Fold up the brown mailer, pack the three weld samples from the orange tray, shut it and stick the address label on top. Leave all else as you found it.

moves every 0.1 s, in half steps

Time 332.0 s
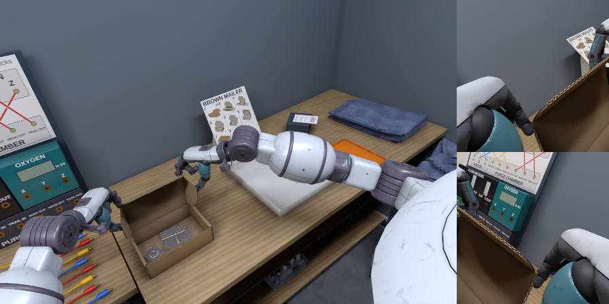C535 R450659434459591498418464544029t524524653i522592655m509555593e604649403 L402661401517591538513536408030t523477653i522407654m509446593e396647244

R480504469488474497500t502501500 L535504508491526490500t502499500
R482504471490476497500t501500500 L532506506494522492500
R485504477492484496500 L528504504496516494500
R489504483496492496500t500500499e486492503 L520504503496510498500t501500500
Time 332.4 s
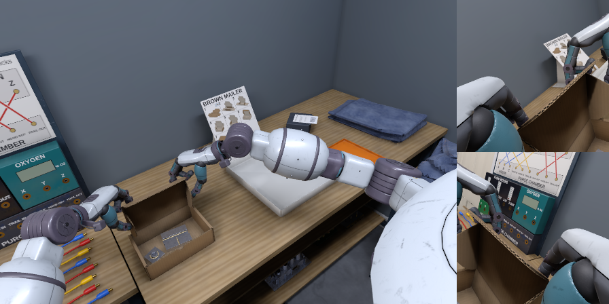C535 R447660429462592487412468534029t523524653i522592655m509554593e599647404 L408662402525592531501532405030t523477653i522407654m509446593e396647250

Re492492502
Rt500501500
Lt500498499m499499502
Rm500501503
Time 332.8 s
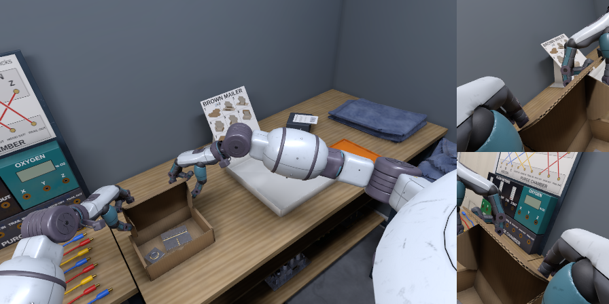C535 R447660428463592486411469533030t522522653i522592655m509554591e599646404 L409662401526592530499531405032t522479653i522407654m508446591e396646250

R496502494t500502500 L504502502t500497499m499499503
R497506490500498500500 L508506498t500497500
R501510484t500502500 L511512489t500496500m500498503
R505516476m500501503 L515518483498502500500m500498504
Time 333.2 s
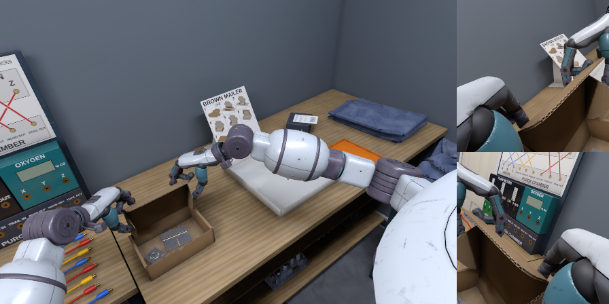C535 R448661426463592485411469532030t521522653i522593655m509554592e600647404 L410663400526592530499531405031t521478653i522407654m508446592e396647249

R508522471502498498500t501503500 L515522477
R510526471500496496500m500501503 L515524475498502500500
R513526475500494494500 L513526477496504500500
R513528479498492494500t502502500 L511526479494508500500m501500499
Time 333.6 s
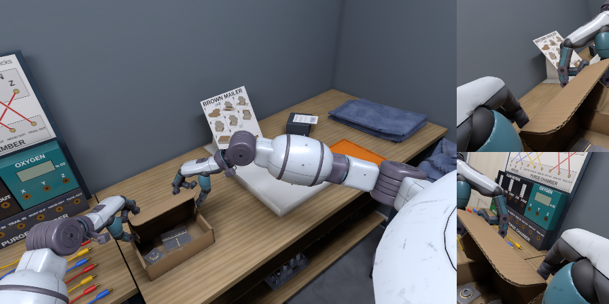C535 R450665421465592484409471529029t520524653i522593655m509555594e603649403 L413668395527592527496529404030t521476653i522407654m508445595e396648245

R511530481498492494500 L509528481492508500500m500501498
R511532485498494494500m499500501 L509532485494506500500
R509532487500494496500m500500499 L507532488496506500500t502499501
R507530490t502501500 L505526490t502500501
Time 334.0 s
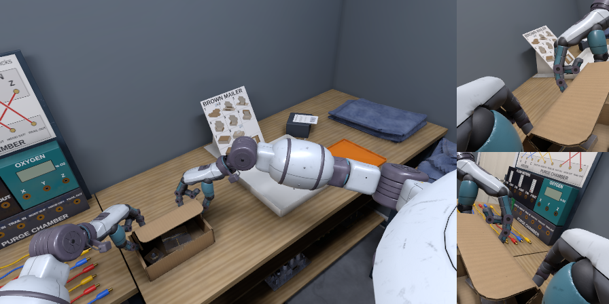C535 R453671418469593482407474525031t521523653i521594655m508555594e604651402 L415674392528593523491526404030t521477653i522406654m508446593e397650243

R504524494m500500498 L504520494e500502492
R502516498i500498500 L502512498e498498496
Ri500497500
Rt502502499 Li500502500
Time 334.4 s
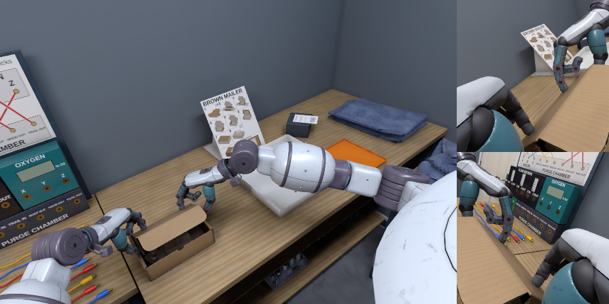C535 R453673417469593482407473525031t522523653i521594655m508555593e605652401 L416676391528593523491526404031t521478654i522407654m508446593e397650242

Lt502498499
L498498500t502499499i500500501
L492486494t502503499i500496500
Ri500496499 L485472491t502508499i500491500
Rt501502500 L488466501492502500500t502512500i500489500
